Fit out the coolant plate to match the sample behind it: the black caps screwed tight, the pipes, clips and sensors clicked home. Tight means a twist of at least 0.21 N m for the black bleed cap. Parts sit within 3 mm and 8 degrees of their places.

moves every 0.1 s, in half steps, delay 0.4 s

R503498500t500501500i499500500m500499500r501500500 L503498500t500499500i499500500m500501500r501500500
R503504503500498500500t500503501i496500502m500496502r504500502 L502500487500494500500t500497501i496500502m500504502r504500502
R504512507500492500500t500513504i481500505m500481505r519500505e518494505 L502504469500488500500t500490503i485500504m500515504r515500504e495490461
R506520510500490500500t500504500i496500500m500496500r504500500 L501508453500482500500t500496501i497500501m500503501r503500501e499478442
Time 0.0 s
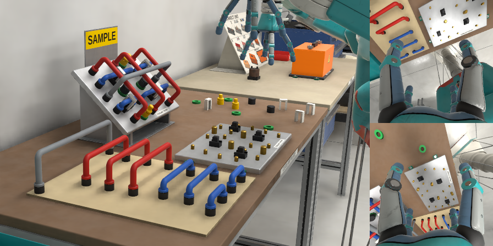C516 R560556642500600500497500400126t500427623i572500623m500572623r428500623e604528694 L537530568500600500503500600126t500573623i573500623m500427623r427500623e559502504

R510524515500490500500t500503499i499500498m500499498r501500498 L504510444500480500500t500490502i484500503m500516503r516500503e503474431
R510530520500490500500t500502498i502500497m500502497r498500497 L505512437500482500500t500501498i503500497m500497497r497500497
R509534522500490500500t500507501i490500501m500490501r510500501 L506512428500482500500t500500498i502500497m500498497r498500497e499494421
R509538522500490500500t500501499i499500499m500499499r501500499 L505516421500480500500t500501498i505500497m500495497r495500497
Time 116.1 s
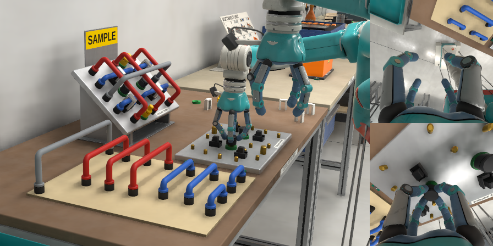C516 R533604601500600499596500474021t500483622i517500623m500518622r482500623e569558664 L538551480500600501432500573070t500542623i541500623m500459623r459500623e583508424

R501500501500514500500i469499480m499472482r530498481
R501500501500540500500i469499480m499472482r530498481
R500500500500558500500i469498480m499472482r530498481
R500500500500566500500i469498480m499472482r530498481
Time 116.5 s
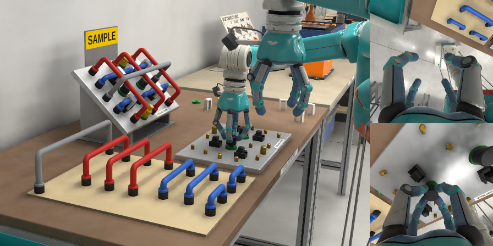C516 R533604601500600500595500470021t500483622i517500623m500518622r482500623e569558664 L538551480500600501432500573070t500542623i541500623m500459623r459500623e583508424

R500500500500568500500i469498480m499472482r530498481
R500500500501568499500i469498479m499472481r530498480
R500500500500566500500i469498480m499472482r530498481
R500500500500566500500i469498480m499472482r530498481
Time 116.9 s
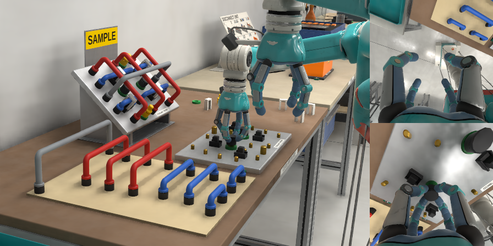C516 R533604601500600500582500443021t500483622i517500623m500518622r482500623e569559664 L538551480500600501432500573070t500542623i541500623m500459623r459500623e583508424

R501498501500566500500i469498480m499472482r530498481
R500500500500566500500i469498480m499472482r530498481
R499500501500566500500i469498479m499472481r530498480
R500498503500566500500i469498480m499472482r530498481
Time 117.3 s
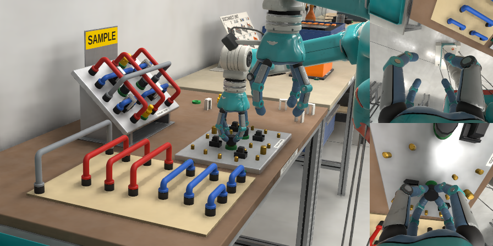C516 R533604601500600500540500408021t500483622i517500623m500518622r482500623e569561663 L538551480500600501432500573070t500542623i541500623m500459623r459500623e583508424

R499500501500566500500i469498480m499472482r530498481
R499500501500566500500i469498479m499472481r530498480
R500498503500566500500i469498479m499472482r530498481
R500500503500568500500i469498479m499472482r530498481
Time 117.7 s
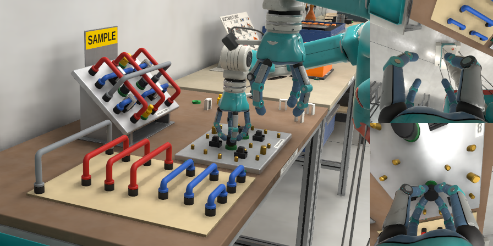C516 R533604601500600500499500400021t500483622i517500623m500518622r482500623e570563662 L538551480500600501432500573070t500542623i541500623m500459623r459500623e583508424

R500500503500568500500i469498479m499472482r530498481
R500498503500566500500i469498479m499472482r530498481
R500500503500566500500i469498480m499472482r530498481
R500500503500566500500i469498479m499472482r530498481
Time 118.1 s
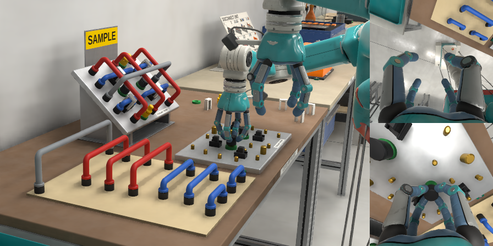C516 R533604601500600500447500415021t500483622i517500623m500518622r482500623e571567661 L538551480500600501432500573070t500542623i541500623m500459623r459500623e583508424

R500500503500566500500i469498479m499472482r530498481
R500500503501566499500i469498479m499472482r530498481
R500498503501566499500i469498479m499472482r530498481
R500500503500566500500i469498479m499472482r530498481
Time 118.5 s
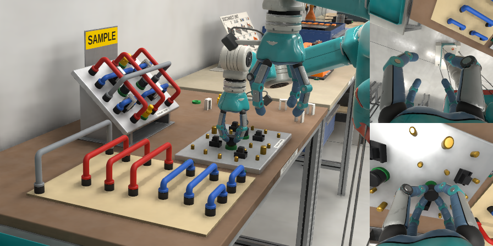C516 R533604601500600499414500449021t500483622i517500623m500518622r482500623e571570660 L538551480500600501432500573070t500542623i541500623m500459623r459500623e583508424

R500500503500568500500i469498479m499472482r530498481
R500500503500568500500i469498479m499472482r530498481
R500500503500566500500i469498479m499472482r530498481
R500498503501566501500i469498479m499472482r530498481
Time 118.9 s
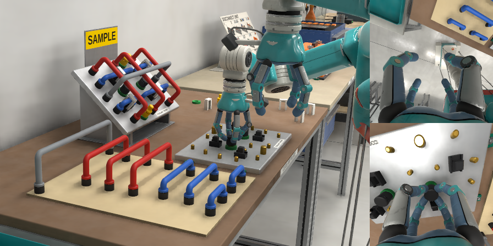C516 R533604601500600499400500495021t500483622i517500623m500518622r482500623e572573658 L538551480500600501432500573070t500542623i541500623m500459623r459500623e583508424

R500500503501566499500i469498479m499472482r530498481
R500500503501566499500i469498479m499472482r530498481
R501500504500566500500i469498479m499472482r530498481
R501500504500566500500i469498479m499472482r530498481
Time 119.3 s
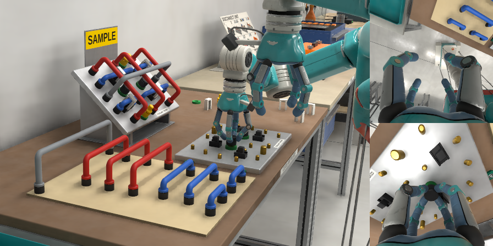C516 R533604601500600499407500537021t500483622i517500623m500518622r482500623e573576657 L538551480500600501432500573070t500542623i541500623m500459623r459500623e583508424

R500498503500566500500i469498479m499472482r530498481
R501500501501566499500i469498479m499472482r530498481
R503500503501566499500i469498479m499472482r530498481
R503500503500566500500i469498479m499472482r530498481
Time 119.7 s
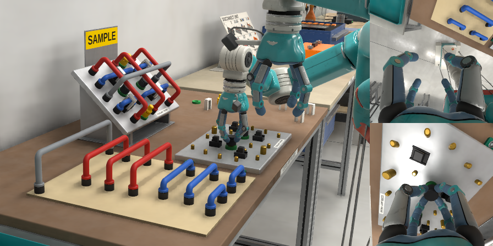C516 R533604601500600499435501576021t500483622i517500623m500518622r482500623e574579654 L538551480500600501432500573070t500542623i541500623m500459623r459500623e583508424

R503498503500566500500i469498479m499472482r530498481
R503500503501566499500i469498479m499472482r530498481
R501500501501552499500i469498479m499472482r530498481
R501500501500526500500i469498479m499472482r530498481
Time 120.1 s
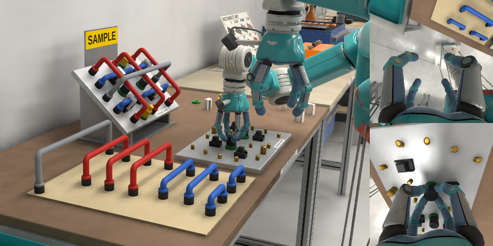C516 R533604601500600499484501599021t500483622i517500623m500518622r482500623e574580654 L538551480500600501432500573070t500542623i541500623m500459623r459500623e583508424

Ri469498479m499472482r530498481
Ri469498479m499472482r530498481
Ri469498479m499472482r530498481
Rt500510495i483499491m499485492r517499492e497490508
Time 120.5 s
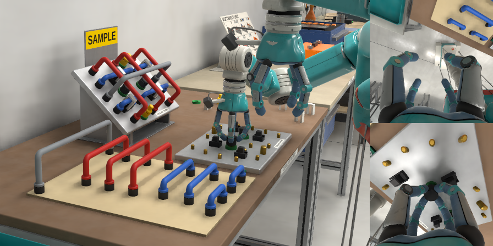C516 R533604601500600499519501598021t500483622i517500623m500518622r482500623e574580654 L538551480500600501432500573070t500542623i541500623m500459623r459500623e583508424

Rt500499500i499500500m500499500r501500500
Rt500498500i501500500m500501500r499500500
Rt500498500i502500500m500502500r498500500
R501500501t500497500i503500500m500503500r497500500
Rt500495500i507500500m500505500r495500500
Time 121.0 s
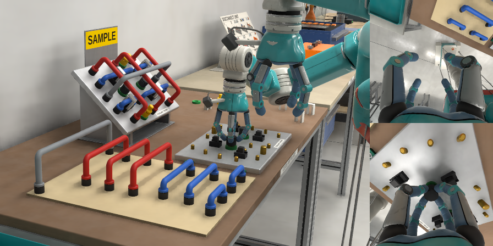C516 R533604601500600499519501598022t500483622i517500623m500518622r482500623e573579654 L538551480500600501432500573070t500542623i541500623m500459623r459500623e583508424

Rt500494501m500506501r495500500
Rt500497501m500504501
Rr498500500
hold
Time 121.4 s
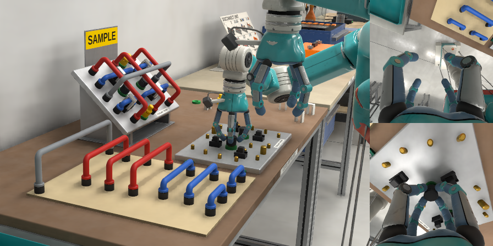C516 R533605601500600499519501598027t500479622i520500623m500520622r479500623e573578655 L538551480500600501432500573070t500542623i541500623m500459623r459500623e583508424

hold
R503494500e496492504
R503492500501478501500t500499500e489464521
R501494499501436501500e479424540
R500494500500406500500e479406543
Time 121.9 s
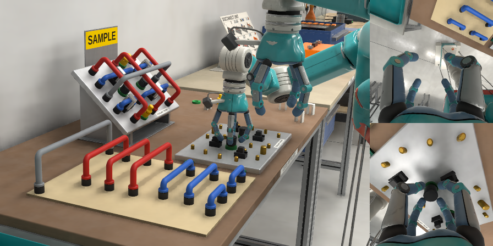C516 R533605601500600499519501598037t500475623i526500624m500525623r474500623e573579655 L538551480500600501432500573070t500542623i541500623m500459623r459500623e583508424

R503496503500398500500
R501496501499398501500
R503498500500398500500e497478508
R500494500501396501500
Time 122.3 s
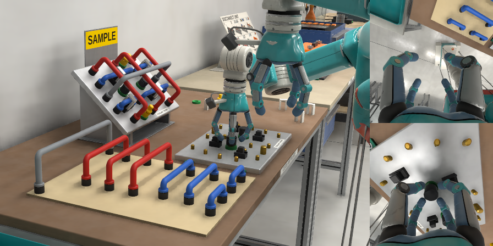C516 R533604601499600500489500599038t500474623i526500624m500525623r474500623e570565661 L538551480500600501432500573070t500542623i541500623m500459623r459500623e583508424

R501496499500396500500
R501496499500396500500
R501496501499396501500
R503496500500396503500
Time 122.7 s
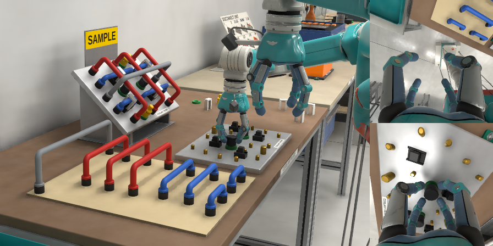C516 R533604601499600500430500571038t500474623i526500624m500525623r474500623e570561663 L538551480500600501432500573070t500542623i541500623m500459623r459500623e583508424

R501496499501396501500
R501496499501396501500
R501496501500396500500
R501496501500396500500
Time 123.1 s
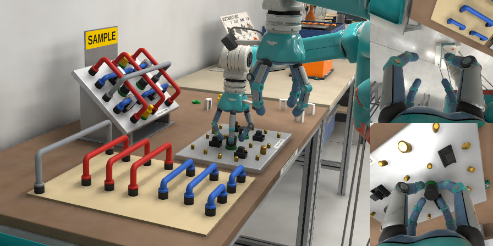C516 R533604601499600499400499493038t500474623i526500624m500525623r474500623e569557665 L538551480500600501432500573070t500542623i541500623m500459623r459500623e583508424

R500498500501396501500
R501498499501396501500
R501496499500396500500
R503496500500396500500
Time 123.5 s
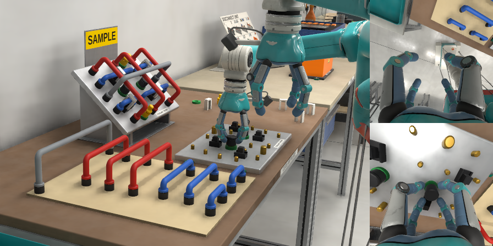C516 R533604601499600498433498426038t500474623i526500624m500525623r474500623e569554665 L538551480500600501432500573070t500542623i541500623m500459623r459500623e583508424

R501496501500396503500
R501496501500396503500
R501496501501396501500
R501496499500396500500
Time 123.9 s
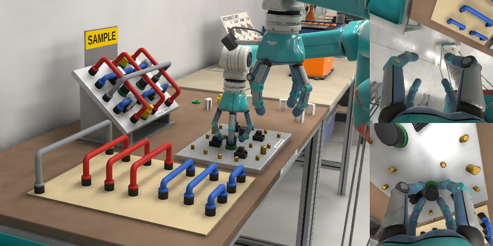C516 R533604601500600499504499400038t500474623i526500624m500525623r474500623e568552665 L538551480500600501432500573070t500542623i541500623m500459623r459500623e583508424

R501496499500396500500e497484500
R501496499501396501500
R501496501500396503500
R500496500499396501500
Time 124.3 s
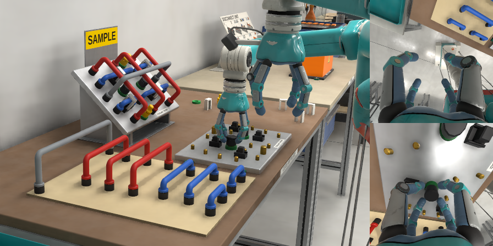C516 R533604601500600499565499424038t500474623i526500624m500525623r474500623e568551665 L538551480500600501432500573070t500542623i541500623m500459623r459500623e583508424

R501496501500396500500
R503496500501396501500
R503496500501396501500
R503496500501420501500
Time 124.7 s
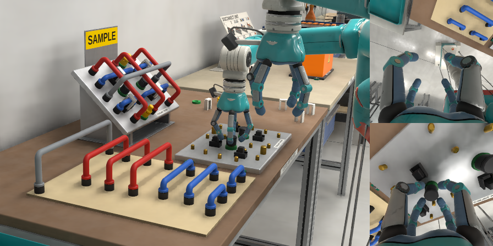C516 R533604601500600499600500500038t500474623i526500624m500525623r474500623e567548665 L538551480500600501432500573070t500542623i541500623m500459623r459500623e583508424

R501498499500460500500
hold
hold
Rt500506500i494500500m500495500r505500500
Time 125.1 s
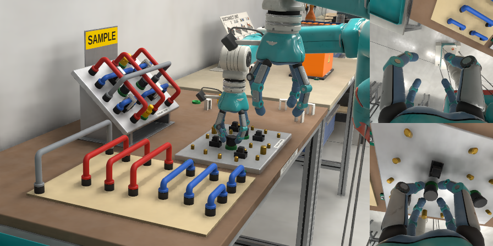C516 R533604601500600500573500568038t500474623i526500624m500525623r474500623e567546665 L538551480500600501432500573070t500542623i541500623m500459623r459500623e583508424

hold
Rt500506500i494500500m500495500r505500500
Rt500506500i494500500m500495500r506500500
Rt500506500i494500500m500495500r506500500
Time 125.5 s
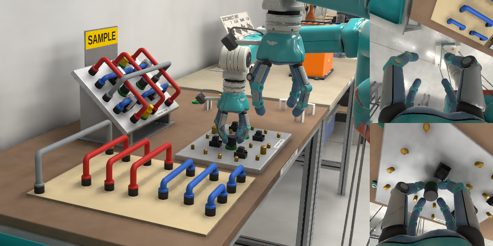C516 R533604601500600500566500575038t500474623i526500624m500525623r474500623e567546665 L538551480500600501432500573070t500542623i541500623m500459623r459500623e583508424

R501496501t500500499i494500500m500495500r501500500
Rt500506497i492500496m500493497r507500496
Rt500515492i481500489m500482490r520500489
Rt500522488i473500482m500473483r529500482
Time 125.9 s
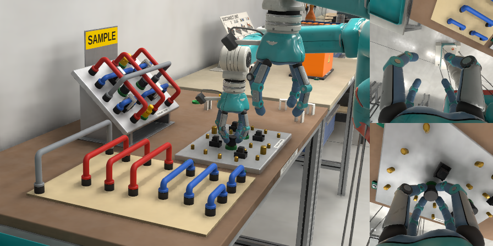C516 R533604601500600500566500575026t500481624i519500624m500520623r480500624e567546665 L538551480500600501432500573070t500542623i541500623m500459623r459500623e583508424

Rt500518491i478500487m500478488r524500487
Rt500517491m500479488
R503494500500514500500
R503496500500540500500
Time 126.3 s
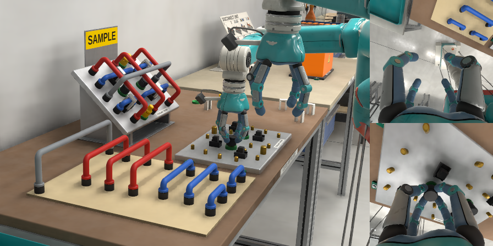C516 R533605601500600500566500575022t500482623i516500623m500517623r481500623e567547665 L538551480500600501432500573070t500542623i541500623m500459623r459500623e583508424

R503498500500558500500
R503498500500564500500
R503500500500564500500
R503500500501564499500
R501502499501566499500t500517491i477500487m499477487r525500487
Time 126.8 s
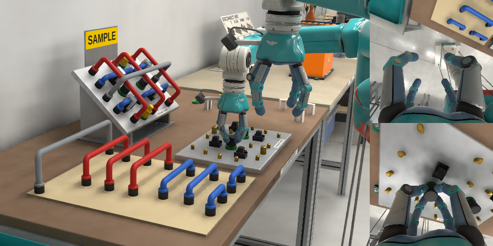C516 R533605601500600499575500566022t500482623i516500623m500518623r481500623e567547665 L538551480500600501432500573070t500542623i541500623m500459623r459500623e583508424

R500500500501566499500t500519489i475500484m499475484r527500484
R501500501500564500500t500521487i472499481m499472481r530499481
R501500501500564500500t500522487i471499480m499471480r531499480
R501498501501566499500m499471480
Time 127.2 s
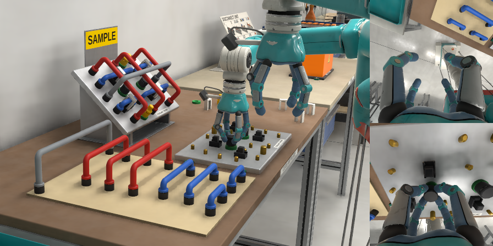C516 R533605601500600499597500524022t500482623i516500623m500517623r481500623e567548665 L538551480500600501432500573070t500542623i541500623m500459623r459500623e583508424

R500498500501566499500m499471480
R500500500501564499500
R501500501500564500500
R501498501500564500500
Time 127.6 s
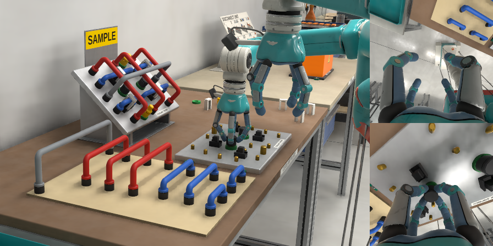C516 R533605601500600500596500471021t500483622i516500623m500517623r482500623e568550665 L538551480500600501432500573070t500542623i541500623m500459623r459500623e583508424

R500498500501566499500
R500500500501566499500
R500500503500564500500
R500500503499564499500
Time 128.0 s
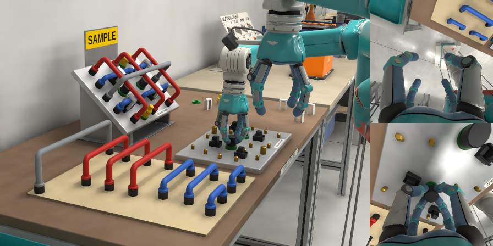C516 R533605601500600500572500430021t500483622i516500623m500517622r482500622e568552665 L538551480500600501432500573070t500542623i541500623m500459623r459500623e583508424

R500498503500566497500
R500498503501566499500m499471480r529499481
R500500503500564500500
R500500503500564500500
